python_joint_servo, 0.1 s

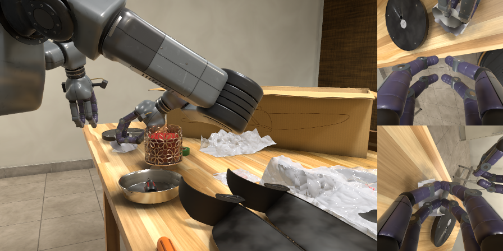R joints 35 53 -53 97 -71 63 104, 533 -31 54, -9 78 -62, -7 61 79, 0, tips 22 -6 176, 22 7 177, -22 9 178, -22 -7 177. L joints 116 43 -126 144 65 -75 131, 486 87 110, 38 12 -92, -80 -45 -39, 12, tips 22 18 175, 22 -12 174, -22 -13 174, -22 12 174. Torso joints 540. Camera -379 -660 296, 91 38 -18, 39 -92 0
right.servo_j([0.618, 0.921, -0.933, 1.695, -1.236, 1.100, 1.810])
right.gripper.move(0.000)
right.move_thumb(0.022, -0.006, 0.176)
right.move_index(0.022, 0.007, 0.177)
right.move_middle(-0.022, 0.009, 0.178)
right.move_ring(-0.022, -0.007, 0.177)
left.servo_j([2.023, 0.752, -2.204, 2.505, 1.131, -1.314, 2.295])
left.gripper.move(0.012)
left.move_thumb(0.022, 0.018, 0.175)
left.move_index(0.022, -0.012, 0.174)
left.move_middle(-0.022, -0.013, 0.174)
left.move_ring(-0.022, 0.012, 0.174)
torso.move(0.540)

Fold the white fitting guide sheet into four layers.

right.servo_j([0.615, 0.920, -0.934, 1.693, -1.236, 1.099, 1.806])
right.move_thumb(0.022, 0.013, 0.167)
right.move_index(0.022, -0.020, 0.162)
right.move_middle(-0.022, -0.022, 0.162)
right.move_ring(-0.022, 0.022, 0.162)
left.servo_j([1.807, 0.820, -2.057, 2.506, 1.011, -1.449, 2.241])
left.gripper.move(0.006)
left.move_thumb(0.022, 0.019, 0.176)
left.move_index(0.022, -0.015, 0.175)
left.move_middle(-0.022, -0.016, 0.175)
left.move_ring(-0.022, 0.015, 0.175)
torso.move(0.543)
